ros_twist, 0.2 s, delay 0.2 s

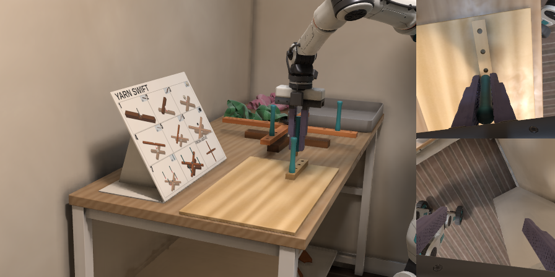R 386 -421 386, 0 0 -100, 0 -100 0, 128. L 250 464 92, 0 0 -100, -81 -59 0, 16. Base. Camera -950 1469 512, 83 -49 -25, -51 -86 2

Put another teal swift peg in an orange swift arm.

right_twist: {linear: {x: 0.000, y: 0.000, z: 0.000}, angular: {x: 0.00, y: 0.00, z: 0.00}}
right_gripper: {position: 0.128}
left_twist: {linear: {x: 0.004, y: -0.004, z: 0.118}, angular: {x: 0.00, y: 0.00, z: 0.00}}
left_gripper: {position: 0.008}
cmd_vel: {linear: {x: 0.000, y: 0.000}, angular: {z: 0.00}}
